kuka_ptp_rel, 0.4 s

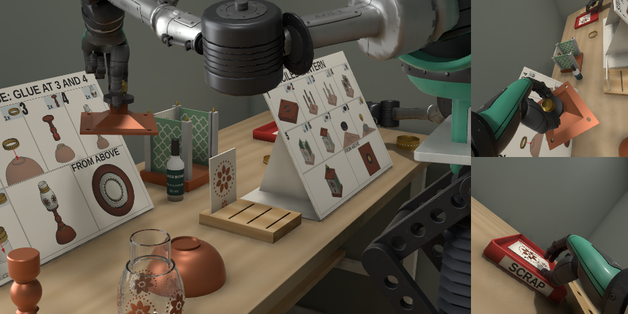R joints 9 26 34 56 113 -45 -105, 510 -565 30, 72 0 -69, 69 5 72, 20, tips 15 29 124, 24 64 125, 6 64 126, -10 40 66, -21 39 59. L joints 75 56 -62 88 96 -68 -29, 558 231 259, 0 0 -100, -58 82 0, 43, tips 15 -16 125, 23 -75 126, 6 -73 124, -10 -43 56, -22 -42 51. Torso joints 289. Camera -162 1192 525, 43 -85 -30, -89 -46 2

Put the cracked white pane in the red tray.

R: PTP_REL {A1 -1.89, A2 0.44, A3 -0.63, A4 1.36, A5 1.85, A6 0.54, A7 0.03}
R: GRIP(21.5)
L: PTP_REL {A1 -0.11, A2 -0.05, A3 -0.05, A4 -0.10, A5 -0.01, A6 0.09, A7 -0.09}
L: GRIP(28.6)
L: SET_thumb({thumb_x 0.2, thumb_y -0.9, thumb_z -0.9})
L: SET_index({index_x 0.7, index_y -1.8, index_z 0.9})
L: SET_middle({middle_x -1.3, middle_y -0.8, middle_z 0.7})
SET_torso({t1 0.8})
